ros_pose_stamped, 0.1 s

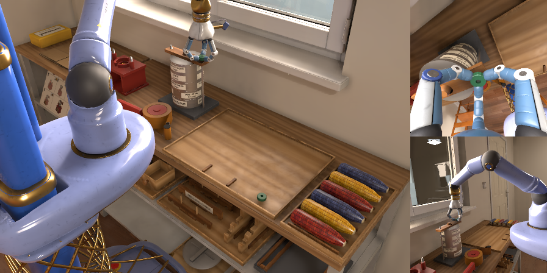R 580 111 961, 0 2 -100, -85 -53 -1, 21, tips 0 -20 131, 17 8 131, -15 9 130. Base. Camera -382 -800 1591, 59 55 -59, 68 -74 -2
pose: {position: {x: 0.5801, y: 0.1114, z: 0.9612}, orientation: {x: -0.874, y: 0.486, z: 0.003, w: 0.007}}
gripper: {position: 0.0212}
thumb: {thumb_x: 0.0000, thumb_y: -0.0197, thumb_z: 0.1308}
index: {index_x: 0.0167, index_y: 0.0083, index_z: 0.1308}
middle: {middle_x: -0.0152, middle_y: 0.0087, middle_z: 0.1304}
base: {forward: 0.0000, left: 0.0000, turn_left: 0.000}

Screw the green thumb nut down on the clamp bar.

pose: {position: {x: 0.5801, y: 0.1125, z: 0.9620}, orientation: {x: -0.739, y: 0.674, z: 0.005, w: 0.005}}
gripper: {position: 0.0066}
thumb: {thumb_x: 0.0000, thumb_y: -0.0111, thumb_z: 0.1256}
index: {index_x: 0.0027, index_y: 0.0003, index_z: 0.1208}
middle: {middle_x: -0.0032, middle_y: -0.0003, middle_z: 0.1214}
base: {forward: 0.0001, left: 0.0000, turn_left: 0.000}
